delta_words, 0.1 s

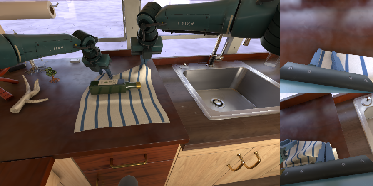R 18 243 521, -5 87 50, 100 0 10, 2. L -175 323 565, 10 87 48, 98 0 -22, 34. Base. Camera 1327, 0 63 78, 100 0 0

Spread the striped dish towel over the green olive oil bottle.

R right 0 close 2 L down 8 tipaway 0 B500500500
